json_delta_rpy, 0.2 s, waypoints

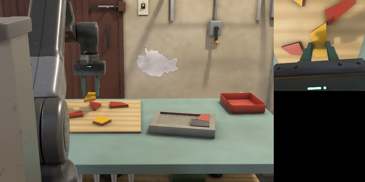R 733 -7 73, 0 0 -100, -2 100 0, 34. Base. Camera -498 -186 436, 96 1 -28, 0 -100 -1

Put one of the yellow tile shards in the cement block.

{"arm": {"position": {"x": -18.6, "y": -24.7, "z": 1.2}, "rotation": {"roll": -0.2, "pitch": 0.5, "yaw": 8.5}, "grip": 0.26}, "base": {"forward": 0.1, "left": 0.0, "turn_left": 0.0}}
